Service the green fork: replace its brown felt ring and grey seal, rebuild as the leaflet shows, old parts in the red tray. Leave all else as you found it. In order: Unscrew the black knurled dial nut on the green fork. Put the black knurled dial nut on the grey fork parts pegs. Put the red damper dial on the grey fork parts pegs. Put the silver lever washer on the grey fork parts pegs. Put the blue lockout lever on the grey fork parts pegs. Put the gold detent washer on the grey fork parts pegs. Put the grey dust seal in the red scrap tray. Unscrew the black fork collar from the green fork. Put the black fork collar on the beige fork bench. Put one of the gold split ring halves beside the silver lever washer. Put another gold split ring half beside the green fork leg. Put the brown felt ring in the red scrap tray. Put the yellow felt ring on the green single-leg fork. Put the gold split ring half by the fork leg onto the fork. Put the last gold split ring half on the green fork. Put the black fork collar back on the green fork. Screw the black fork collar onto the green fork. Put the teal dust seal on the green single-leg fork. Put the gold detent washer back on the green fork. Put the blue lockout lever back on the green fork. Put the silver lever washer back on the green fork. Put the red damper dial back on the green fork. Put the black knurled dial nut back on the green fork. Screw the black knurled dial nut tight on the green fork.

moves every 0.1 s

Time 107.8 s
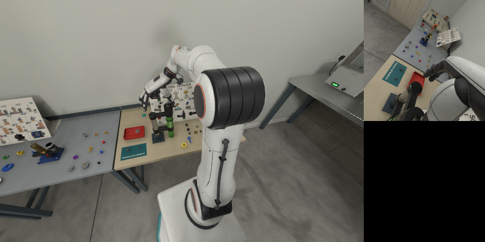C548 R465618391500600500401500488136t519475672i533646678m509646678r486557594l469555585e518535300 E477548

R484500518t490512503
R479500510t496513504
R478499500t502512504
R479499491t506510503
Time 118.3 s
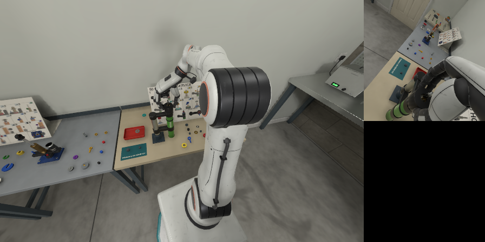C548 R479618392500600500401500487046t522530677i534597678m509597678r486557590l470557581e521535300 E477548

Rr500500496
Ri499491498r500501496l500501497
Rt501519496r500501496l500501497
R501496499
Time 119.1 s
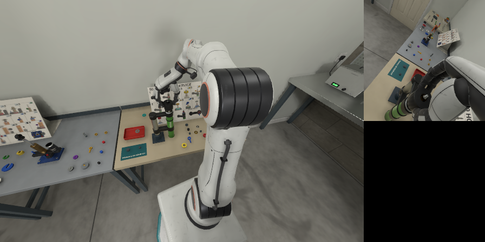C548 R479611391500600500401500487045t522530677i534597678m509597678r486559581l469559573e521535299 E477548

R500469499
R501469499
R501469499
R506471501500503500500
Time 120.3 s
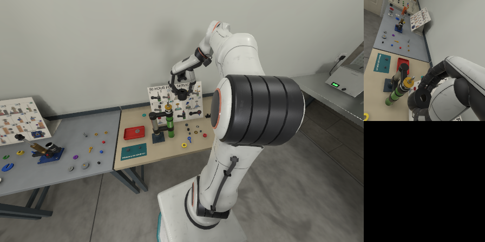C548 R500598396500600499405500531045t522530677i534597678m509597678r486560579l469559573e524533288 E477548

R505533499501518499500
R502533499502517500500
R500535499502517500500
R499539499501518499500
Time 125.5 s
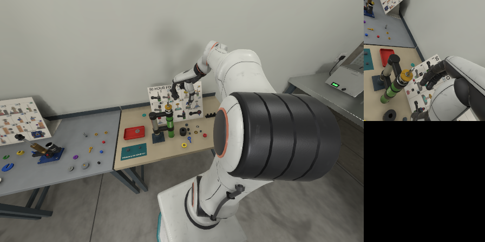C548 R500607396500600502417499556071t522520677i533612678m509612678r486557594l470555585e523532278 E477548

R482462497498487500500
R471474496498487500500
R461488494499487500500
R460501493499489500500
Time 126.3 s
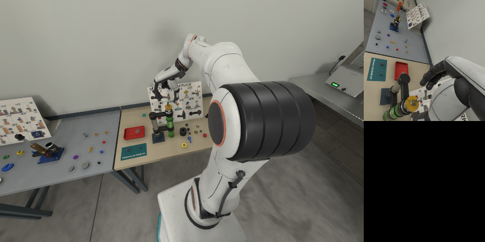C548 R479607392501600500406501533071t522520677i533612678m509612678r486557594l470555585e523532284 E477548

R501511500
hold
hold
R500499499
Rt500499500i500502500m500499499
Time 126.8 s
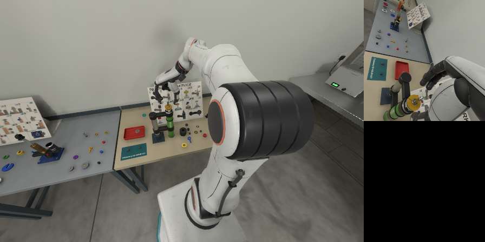C548 R479608392500600500406500533071t522520677i533612678m509612678r486557594l470555585e523532284 E477548

Rt500492501i498511502m499485493
Rt499479501i493522501m498463471
Rt500471499i493529498m499456446
Rt500474497i491522497m501472442
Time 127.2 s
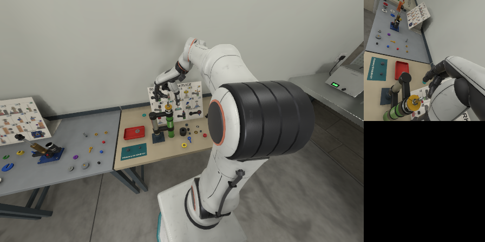C548 R479608392500600500406500533084t521499678i527636679m507572644r486557594l470555585e523532284 E477548

Ri494512497m502490464
hold
Rm500499495
hold
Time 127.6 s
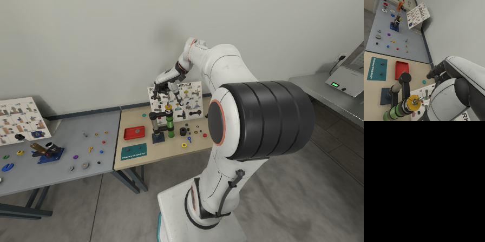C548 R479608392500600500406500533100t521484675i521648676m509562607r486557594l470555585e523532284 E477548

hold
hold
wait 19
R501505500500499500500t500503501i500491502
R501512501500497500500t500508502i500486502
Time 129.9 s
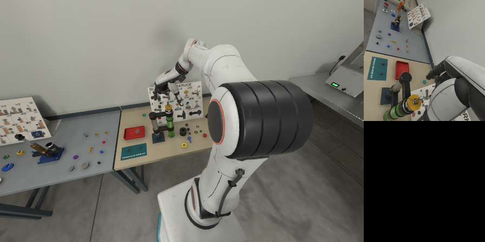C548 R479610392500600500405500532095t521486676i521642678m509562605r486557594l470555585e523532284 E477548

R501517501t500511501i500484501
R500518500t500512501i500489500
R500517499t500510500i500489500
R501516499t500510500i500489500
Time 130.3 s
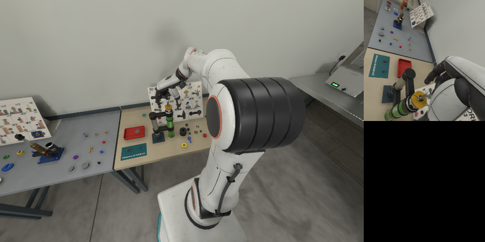C548 R479618393500600500405500531071t521501677i521624678m509562605r486557594l470555585e522532287 E477548

R501513500t500510500i500489500
R500508500t500510500i500489496
R500504499t500509499i500488488
Rt500509499i502488480
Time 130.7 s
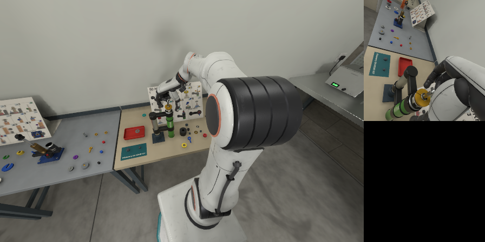C548 R479621393500600500405500531049t521514677i522606669m509562605r486557594l470555585e522533288 E477548

Rt500508498i502491484
Rt500510492i501497492
Rt501511483i500499498
Rt501510481
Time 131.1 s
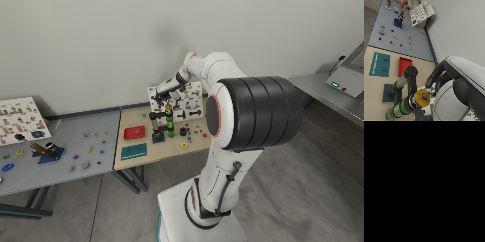C548 R479621393500600500405500531031t523529663i523600656m509562605r486557594l470555585e522533288 E477548

Rt500503490
Rt500502496
Rt500502503i501496499m500500499r500500499l500500499
Rt500500501i500499500m500500501r500500499
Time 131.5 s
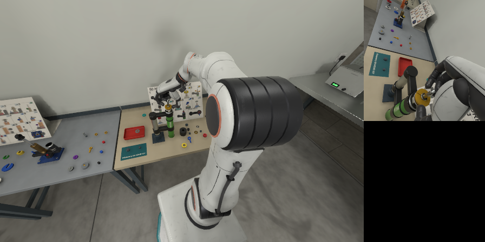C548 R479621393500600500405500531026t523532658i524598656m509562605r486557593l470555584e522533288 E477548

Rt500502499i500498500m500501500
Rt501501497i500502501m500500501r500500501
Rt501501497i500502500l500500501
R501500500
hold
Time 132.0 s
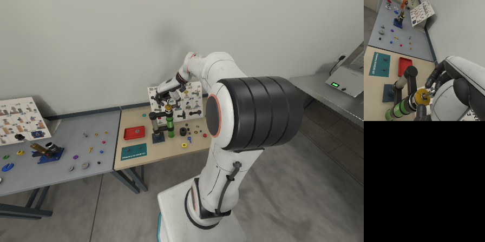C548 R479621393500600500405500531026t523534654i524600656m509562606r486557594l469555585e522533288 E477548

hold
hold
R501499499500501501500t501506500i500495500
R501499499500503501500
R501499500500504500500t500501500i500495500
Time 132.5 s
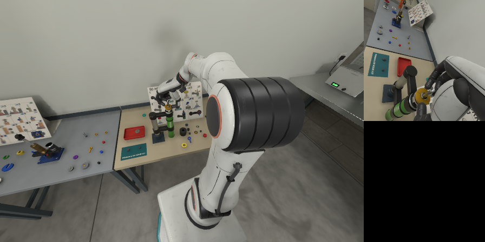C548 R479621393500600500406500533021t524537655i524596656m509562606r486557594l469555585e522532287 E477548

R500499500500503500500t500499500i501495500
R499500499500503500500t500501499i500499499m500500499r500500499l501500499
R500500499500503500500t500504499i500499499m500500496r500501496l501501497
R501500499500503500500m500499495r500500496l501501496
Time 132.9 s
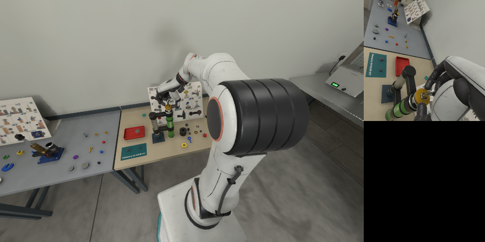C548 R479621393500600500407500538020t523537654i524594655m509562603r486557592l470556583e522532286 E477548

R500500500500503500500t501505500i501497500m500500495r500500496l501500496
R500500500500503500500m500500496r500501496l500501497
R500500499500504500500t501504499m500501497l500501498
R500501499500512500500m500501498r500501498
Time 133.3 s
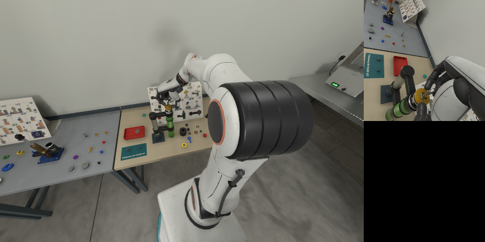C548 R479621393500600499410500544019t523537655i525593656m509562598r486558587l470557579e523532284 E477548

R500501499501519500500i500498499l500500499
R501500499501522500500
R501500499500523500500
R500500499500523500500
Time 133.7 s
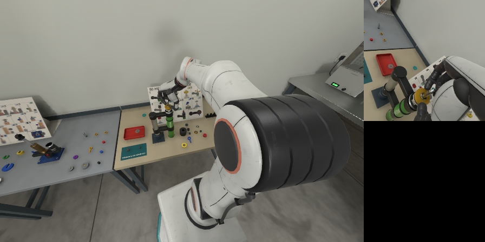C548 R479621393499600499430500571020t523537654i525593655m509562597r486558587l469557578e524532276 E477548

R500500499501522499500r500501499
R500501498501522499500m500500499
R500501499501521499500t501505499l501500499
R500500499501514500500i500498500m500500499r499500499
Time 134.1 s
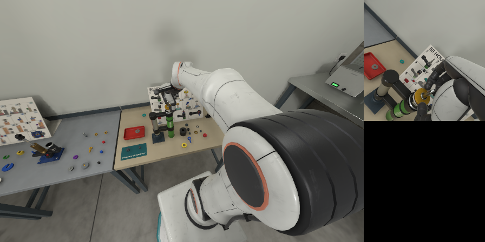C548 R480621393499600500455500589019t523537654i525593655m509562596r486559586l470557578e525532269 E477548

Rm500500499
Rt502504499
hold
R500500500500500500500
hold
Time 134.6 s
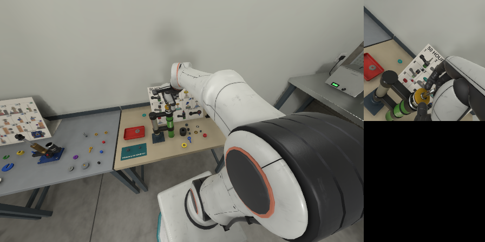C548 R480621393499600500457499590019t523537654i524593656m509562596r486559585l470557577e526533268 E477548

hold
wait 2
Rt500501500i500499500
R499500500500500499500t500499500i500501500
hold
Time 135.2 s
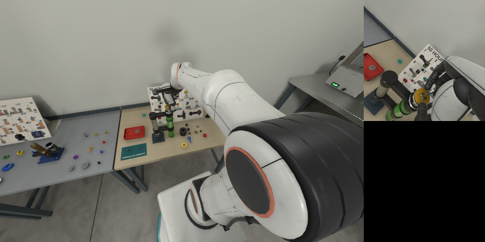C548 R480621393499600500457500590020t523537655i524593656m509562596r486559585l470557577e526533268 E477548

Rt500498500i500502500
Rt500497500i500503500
Rt500495500i500504500
Rt500497500i499504500m500500502r500500502l500500502
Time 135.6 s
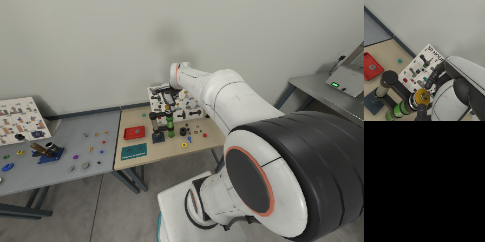C548 R480621393500600500457500590025t523533654i524597656m509562596r486559585l470557577e526533268 E477548

Rt500499500m500499506r500500503
Rm500499507r500501504l500500502
Rt501501500m500500506r500500503l500500502
Rr500500503l500500502
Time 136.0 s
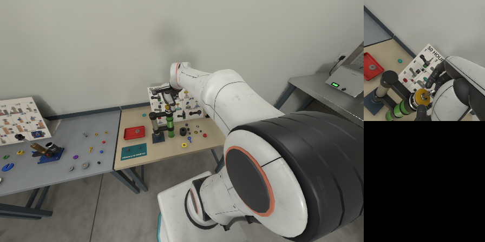C548 R480621393500600500457500590027t523532654i524599656m509561603r486559589l469557580e526533268 E477548

Rm500500502r500500503l501500502
Rr500499502l501500502
R501499500500499500500m500500501r500499502
R500499500500494500500l500499502
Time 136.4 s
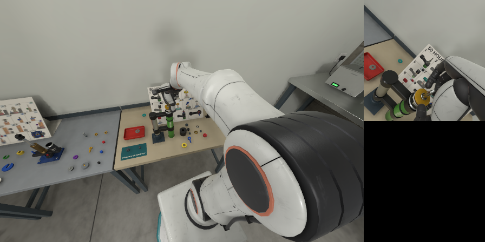C548 R480621393500600500455500589026t524533654i524599656m509562605r486558593l469557583e526533268 E477548

R500500500500487500500r500499501
R500500500500483500500l501499501
R501500500500482500500
R500500500499482500500
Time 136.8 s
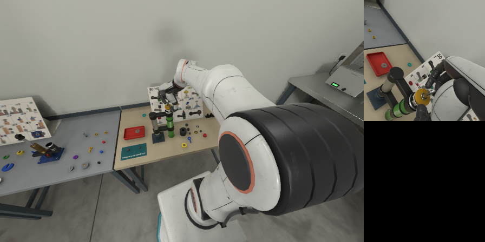C548 R479621393501600501434500575026t524533654i524599656m509562605r486557594l470555584e525532272 E477548

R500500500499482501500
R500500500500482501500
R500499500500482501500
R500499500499482500500
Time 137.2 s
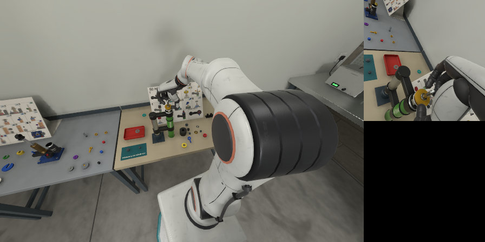C548 R479621393500600501416499554026t524533654i524599656m509562605r486557594l470555584e523532278 E477548

R500500500499483500500
R500501500499483500500
R500500500499482500500
R500500500499482500500
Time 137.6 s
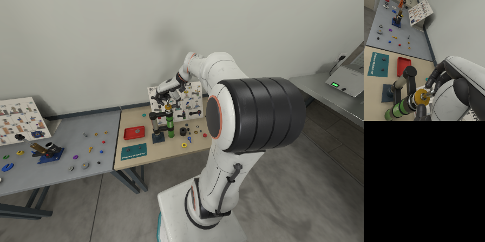C548 R479621393500600501404500529026t524533654i524599656m509562605r486557594l470555584e522532287 E477548

R500500499499483500500
R500501499499483500500
R500500499499482500500
R501500499499482500500
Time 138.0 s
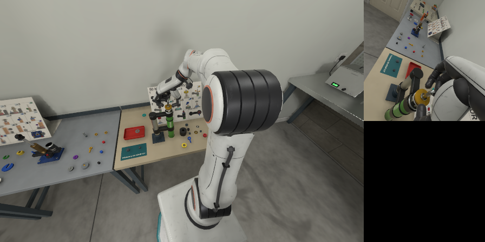C548 R478621393500600501400500502026t524533654i524599656m509562605r486557594l470555584e522534295 E477548

R500500499499482500500
R500500499499483500500
R500500499499483499500
R500500499499482499500
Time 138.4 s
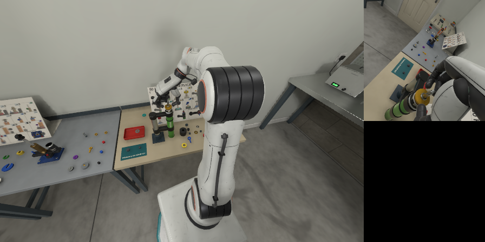C548 R478621392500600501403500475026t524533654i524599656m509562605r486557594l470555584e521536304 E477548

R500500499499482500500
R500500499499482500500
R500500499499483499500
R500500499499489499500
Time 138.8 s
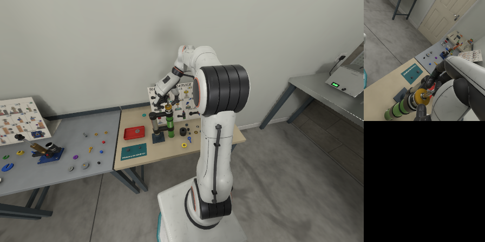C548 R478621392499600501413500451026t524533654i524599656m509562605r486557594l470555584e519539311 E477548

hold
hold
hold
R501499498500503499500
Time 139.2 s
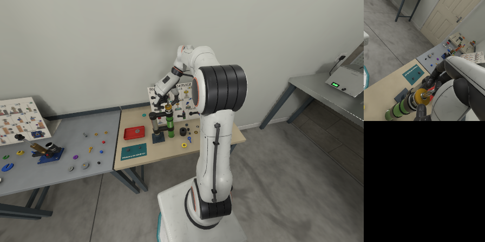C548 R478621392500600500413500450026t524533654i524599656m509562605r486557594l470555584e519539313 E477548

R501499498500505499500
R501498498500504500500
hold
R501499499
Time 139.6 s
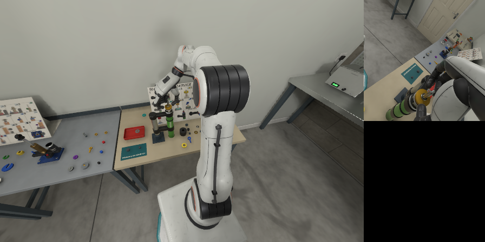C548 R478621392500600500411500454026t524533654i524599656m509562605r486557594l470555584e519539311 E477548

hold
Rt500504500i500498500
Rt501507500i501496500
Ri500496500
Rt500499500i501496501
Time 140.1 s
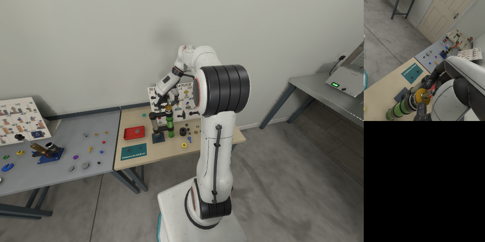C548 R478621392500600500411500454020t524537655i524596656m509562605r486557594l470555584e519539311 E477548

Ri500496501
Ri501495500
Rt500501500i500499500
Rt500504499i500498499m500500499r500500499l500500499
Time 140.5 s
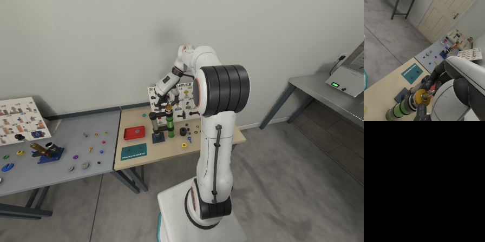C548 R478621392500600500411500454021t524535655i525593657m509562605r486557594l470555584e519539311 E477548

Rt500506499m500500496r500500496l500501497
Ri500496498m500499495r500500496l501501496
Rm500500495r500500496l501501496
Rt501506499m500500496r500501496l500501497
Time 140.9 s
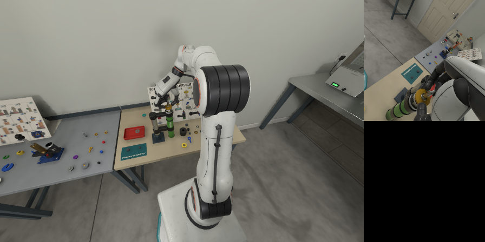C548 R478621392500600500411500454019t524536655i524592656m509561599r486557589l470557579e519539311 E477548

R500500500t501506498i501495498m500500496r500501496l500501497
R500500501t501507498m500500496r500501496l500501497
R499499502i501494498m500500496r500501496l501501497
R498499503m500500496r500501496l500501497
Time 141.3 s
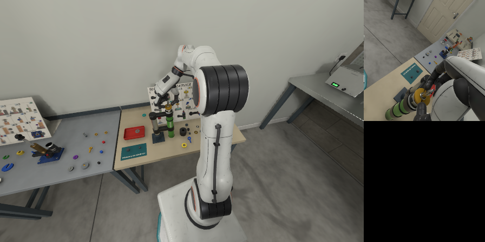C548 R478620393500600500411500454019t524537655i524593656m509562594r486558583l470558575e519539312 E477548

R498499502m500501496l500501497
R499498502r499501497
Rm500502498r499502498
R500497500
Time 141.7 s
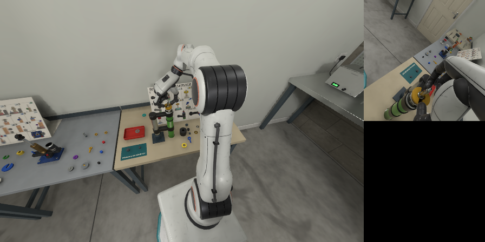C548 R477620394500600500411500454020t524537655i524593656m509563590r486560580l469559573e518539313 E477548

R501492499
R501486499
R501478499
R500471499
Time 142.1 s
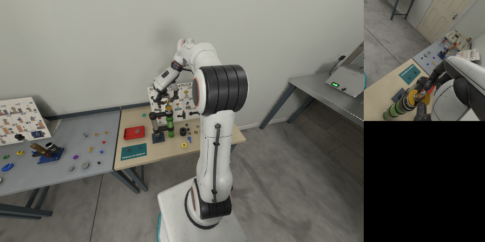C548 R477613394500600500411500454020t524537655i524593656m509564590r485560580l469559573e519539312 E477548

R500467499
R502468499
R510472502500504500500
R519478504499508500500
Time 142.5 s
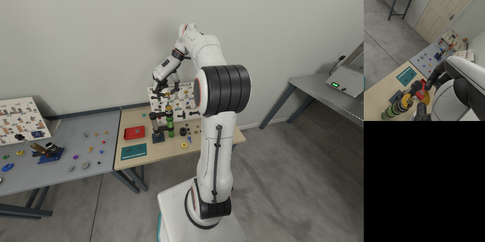C548 R480600395500600500409500458020t524537655i524593656m509564590r485560580l469559573e519538311 E477548

R531490507499511500500
R540503509500513500500
R542518510500515500500
R537528509500517500500
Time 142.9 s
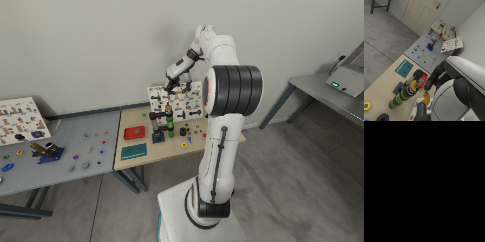C548 R496604399499600499403499477020t524537655i524593656m509564590r485560580l469559573e524538309 E477548

R531535507500518499500
R526536505501518499500
R523536505501518499500
R522536505501518499500
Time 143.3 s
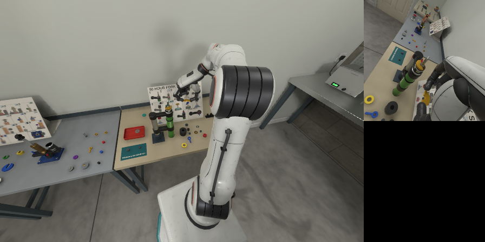C548 R507620402500600498400500505020t524537655i524593656m509564590r485560580l469559573e527537306 E477548

R522536505502518500500
R522535504502518500500
R521534504502518499500
R520534504502517499500
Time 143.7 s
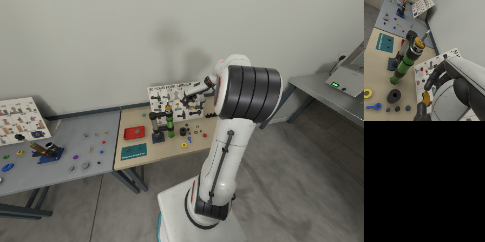C548 R516635404499600498405500532020t524537655i524593657m509564590r485560580l469559573e529536305 E477548

R520534504502517499500
R522535505502518499500
R521535505501518499500
R522536505501518499500
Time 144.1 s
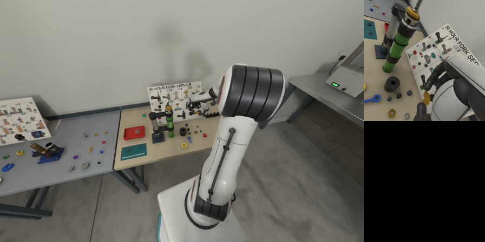C548 R526651407499600498417501556020t524537655i524593657m509564590r485560580l469559573e531537306 E477548

R522537505502518499500
R524540505502518499500t500508497i501494498m500500499r500501499l500500499
R524541505502518499500
R525543505501518499500
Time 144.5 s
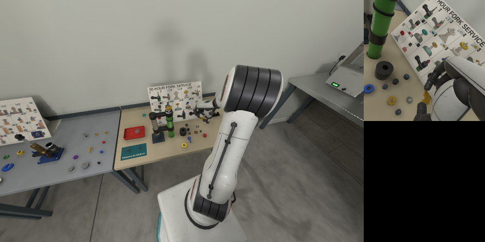C548 R536668409499600499435500576020t524537655i524593657m509564589r486561579l468559572e535539311 E477548

R524546505501517499500
R521546505502515499500
R513540503502510498500
R506531500501505498500
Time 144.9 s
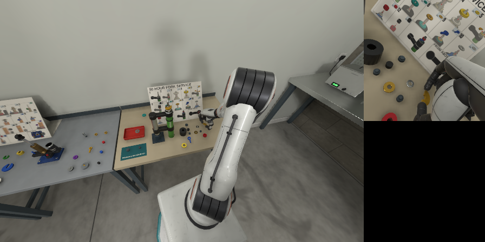C548 R544687411499600499451501587020t524537655i524593657m509564589r486561579l468559572e540545321 E477548

R501520499
R500511499502501499500
R499504500
Rt500505498i501495498
